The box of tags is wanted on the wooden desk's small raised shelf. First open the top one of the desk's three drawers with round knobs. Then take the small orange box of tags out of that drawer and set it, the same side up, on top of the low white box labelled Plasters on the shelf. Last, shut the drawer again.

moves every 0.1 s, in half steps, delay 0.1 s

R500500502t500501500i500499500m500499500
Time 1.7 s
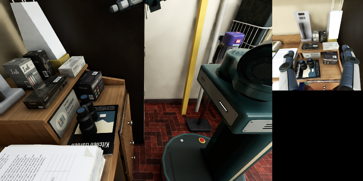C537 R487508362404529501502500600106t500437622i510562623m490562623e574474317

R500508502500502498500t500509500i500491500m500491500
R502522502500506496500t500512500i500488500m500488500
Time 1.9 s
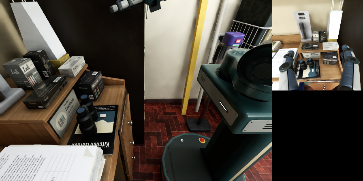C537 R487508362405530502502500600106t500439623i510560624m490560624e574474317

R504546500501512494500t500511500i500489500m500489500
R504572498503518490500t500508499i500490499m500490499
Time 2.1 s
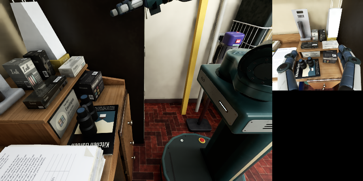C537 R487511362405531505505500600092t500446623i510553624m490553624e574474317

R504592496502520484500t500507499i500489499m500489499
R504602498500520482500t500506500i500489500m500489500
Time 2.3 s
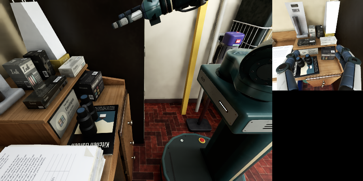C537 R488520361407535512512499599082t500451622i510547623m490547623e575474317

R504608500498520480500t500506500i500488500m500488500e481504528
R502610500496518478500t500507500i500489500m500489500e468508536
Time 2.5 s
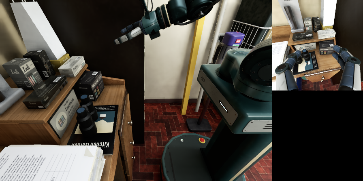C537 R488534361412543520521498598069t500455622i510539623m490539623e572475320

R502610502494514479500t500508500i500495500m500495500e454516537
R497608506490510479500t500508500i500495500m500495500e442526541
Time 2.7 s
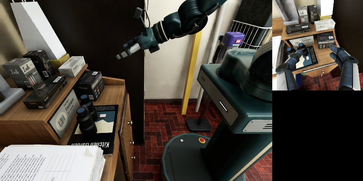C537 R488543361415548523525498597061t500458622i510534623m490534623e570475322

R491608511483506478500t500508500
R489606513479502478500t500501500i500496500m500496500
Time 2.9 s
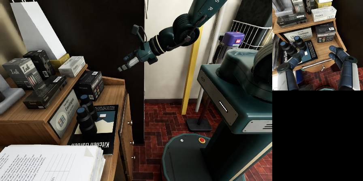C537 R488555361420556523528500596055t500463622i510532623m490532623e564478327

R490606517476498479500t500512498i500488498m500488498
R494604521472494479500t500503500i500497500m500497500
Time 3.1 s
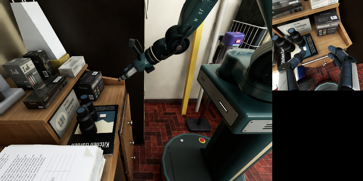C537 R487567362425564518528506596051t500465622i510530623m490530623e555481332

R501604526470494481500t500515498i500492499m500492499
R507604531468494483500t500498501i500506501m500506501
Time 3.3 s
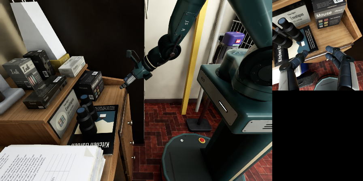C537 R486579365430571509527514595040t500470622i510525623m490525623e547486340

R516602534466494488500
R524598540465494490500
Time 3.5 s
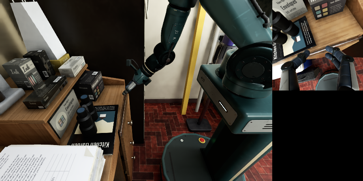C537 R487590368434575499526524594038t500473622i510526623m490526623e540492350

R529598541465494492500
R530598539463494494500
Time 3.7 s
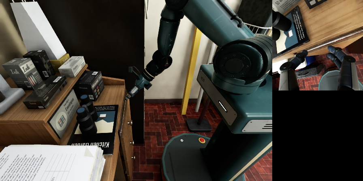C537 R490601372437577488525535590046t500469623i510530623m490530623e535500363

R528602533464496498500
R523604526464500500500
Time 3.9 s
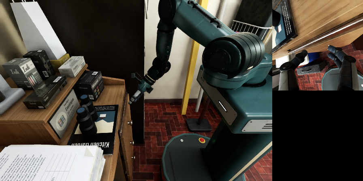C537 R493615376438574473524550583047t500469623i510530623m490530623e532516383

R518604518466502504500
R513600511469502507500
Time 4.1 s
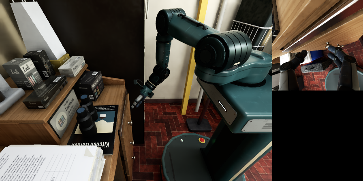C537 R495626378437569464524561576047t500469623i510531623m490531623e533530393

R509588505473504507500
R506574501479504506500
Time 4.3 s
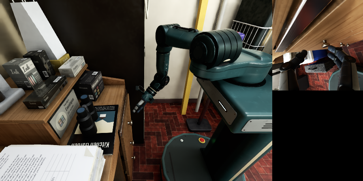C537 R496634378436564458522568570047t500469623i510531623m490531623e533537396

R504554500485504506500
R502536500490502503500
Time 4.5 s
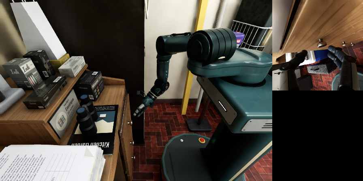C537 R496642378434559455521573564047t500469623i510531623m490531623e535548400

R502520500494502501500
hold
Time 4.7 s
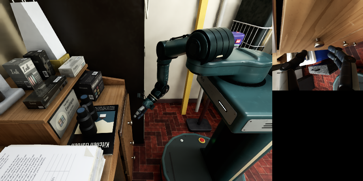C537 R496645378433557453521576562047t500469623i510531623m490531623e536554400

hold
hold
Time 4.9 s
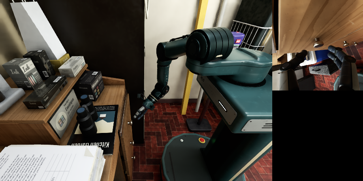C537 R496645378433557453522576561047t500469623i510531623m490531623e536556400

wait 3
R502498500
hold
hold
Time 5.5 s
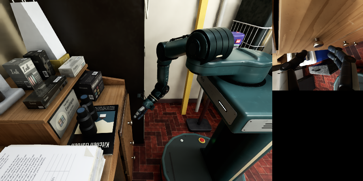C537 R496645378433557453522576561047t500469623i510531623m490531623e536555400

R491508495
R481516488
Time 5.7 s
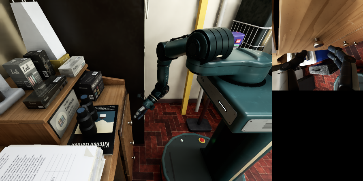C537 R496645378433557453522576561047t500469623i510531623m490531623e536555400

R472524483
R470526481
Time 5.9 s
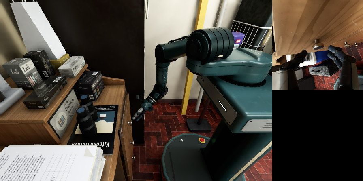C537 R492648376433557453522576561047t500469623i510531623m490531623e533559397

R474522483
R483514488
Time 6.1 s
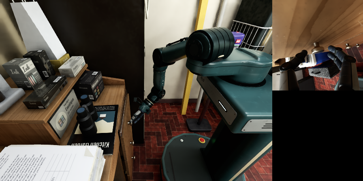C537 R489651374433557453522576561047t500469623i510531623m490531623e530562394

R493506493
R500502498
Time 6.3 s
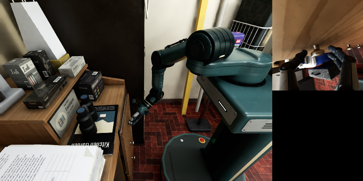C537 R488652373433557453522576561047t500469623i510531623m490531623e530562394

hold
hold
Rt500505500i500496500m500496500
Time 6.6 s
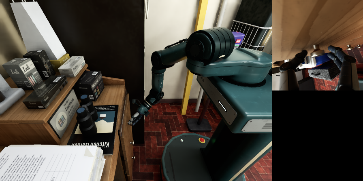C537 R488652373433557453522576561047t500469623i510531623m490531623e530563393

Ri500495500m500495500
Rt500505500i500495500m500495500
Rt500506500i500495500m500495500
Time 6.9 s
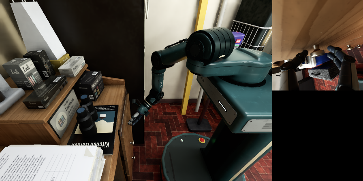C537 R488652373433557453522576561042t500472623i510528623m490528623e530563393

Rt500506500i500495500m500495500
Rt500506500i500495500m500495500
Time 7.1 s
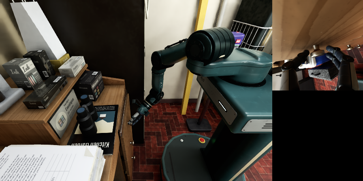C537 R488652373433557453522576561035t500475623i510525623m490525623e530563393

Rt500506500i500495500m500495500
Rt500501500i500495500m500495500
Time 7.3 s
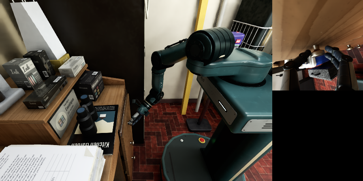C537 R488652373433557453522576561030t500478623i510523623m490523623e530563393

Ri500495500m500495500
Rt500500499i500495500m500494500
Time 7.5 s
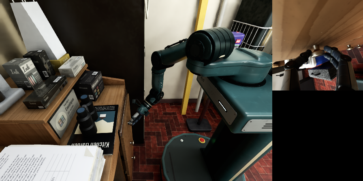C537 R488652373433557453522576561026t500479623i510519623m490520623e530563393

Ri500494500m500500499
Ri500494499m500500499
Ri500494499
Ri500494500
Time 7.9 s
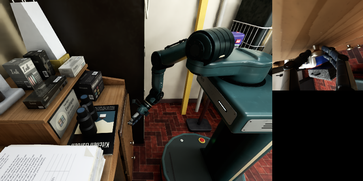C537 R488652373433557453522576561025t500478622i510515624m490520623e530563393

Ri500494500
Ri500493499
R510498499i500492499
R520498498i500491499
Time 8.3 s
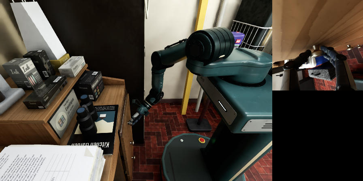C537 R488652373433557453522576561024t500478622i510513625m490520623e530563393

R534498498t500501500i500491498
R546498499t500506498i500491496m500497499
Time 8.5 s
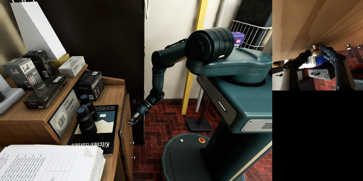C537 R489652373432557453522576561024t500478622i510513625m490519623e531563394

R560498497t500518493i500482491m500488496
R574498496t500528487i500475486m500480492
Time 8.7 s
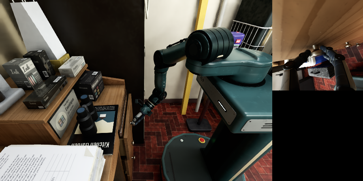C537 R493652374432557453522576561024t500477623i510512626m490519623e534562396

R588498496t500530485i500473485m500478491
R600498497500498500500i500478488m500476490
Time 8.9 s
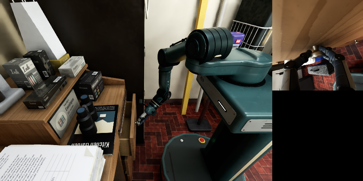C537 R501652373432557454522576561016t500482621i510507623m490518622e539562399

R608498496m500475490
R612498496
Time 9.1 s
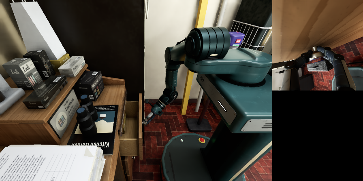C537 R511652373432557454522576561014t500483621i510506622m490517622e549562404

R612498496i500480490
R610498496
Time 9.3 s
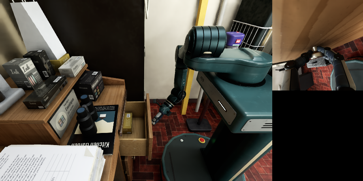C537 R523652373432558454522576561014t500483621i510506622m490517622e563563408

R610498496
R610498496e623500481
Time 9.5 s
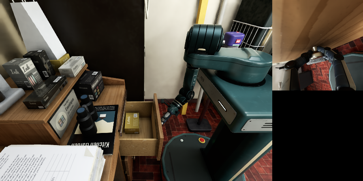C537 R535652373432558454523576561014t500483621i510506622m490517622e578563409

R606498496e603496471
R600498495
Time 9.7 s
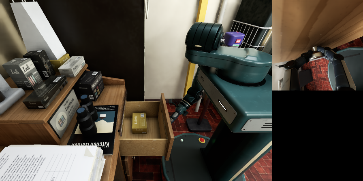C537 R546652373432557454523576561014t500483621i510506622m490517623e592563407

R584498497i500481490m500475488
R568498497
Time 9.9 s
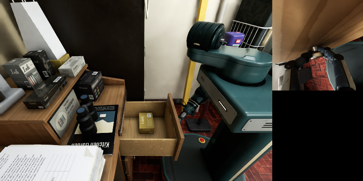C537 R557652373432558455523576561014t500483621i510506622m490517623e602563404

R548498495
R532498495
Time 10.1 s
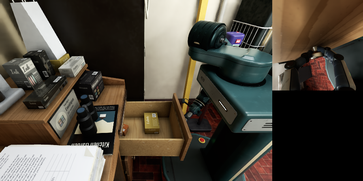C537 R564652373432558454523576561014t500483621i510506622m490517623e607562401

R516498496
hold
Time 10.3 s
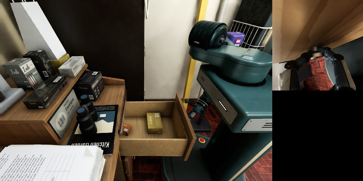C537 R568652373432558454523576561014t500483621i510506622m490517622e609562400

hold
Ri500482491
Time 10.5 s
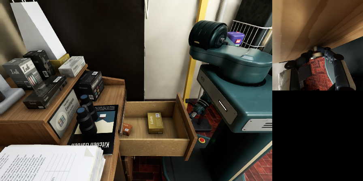C537 R569652373433558454523576561014t500483621i510506622m490517622e610562400

Rt500520491i500486494m500480492
Rt500507497i500495498m500493498
R500496498t500499500i500501500m500501500
R502496498t500498500i500502500m500502500
Rt500497500i500503500m500502500
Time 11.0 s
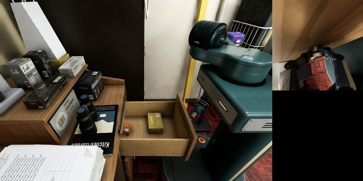C537 R569652373433558454522576561016t500482621i510507623m490519623e610562400

R502498500t500496500i500503500m500502500
R504496502t500486501i500521500m500511500
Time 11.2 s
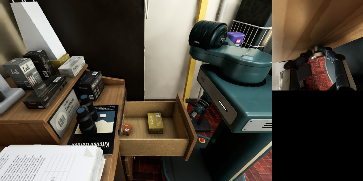C537 R569652373432557453522576561020t500481621i510509623m490521623e610562400

R509492505t500479501i500531499m500522499
R513484511502498502500i500534497
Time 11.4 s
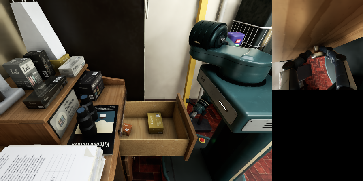C537 R569651373433557453522576561028t500476622i510514623m490524623e610562400

R518458516508496503500t500490500i500522498m500510500
R518432520517492504500i500507500
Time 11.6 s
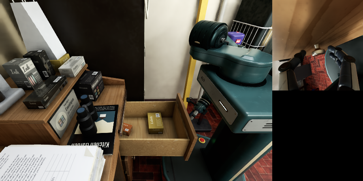C537 R571650374433557453521576562059t500463623i510535623m490538623e611560401

R514412519525488505500i500498501
R508400515531486509500
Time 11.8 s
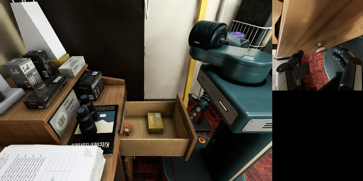C537 R573643376433559455518572567068t500460622i510544622m490541623e612552402

R502394514535484510500
R491396513538484512500
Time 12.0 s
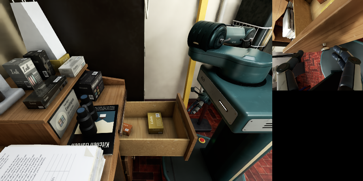C537 R574632378434562458513564576067t500460622i510541623m490540623e613539402

R465412514536482514500
R437432513534482516500
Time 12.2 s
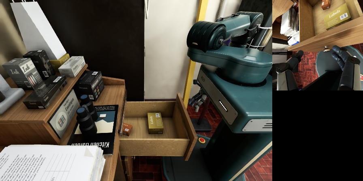C537 R574621379434566464506553584066t500460622i510541623m490540623e612526400

R413470512528488515500e447474510
R400506507520492514500
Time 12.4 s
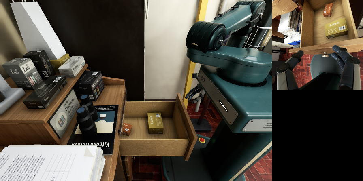C537 R568614381433567467498542591066t500460622i510540623m490540623e607518401

R397530499515496510500
R401540495513498509500
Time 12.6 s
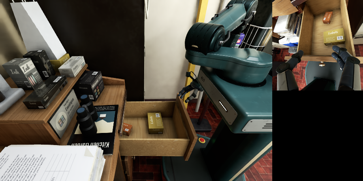C537 R557614382431566470493535593066t500460622i510540623m490540623e601519403

R405548492513500507500
R406554490513502505500
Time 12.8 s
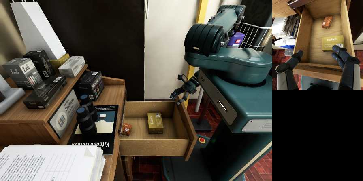C537 R547618382429565472491530595066t500459622i510540623m490540623e594525406

R408558490510502503500
R412558489510504503500
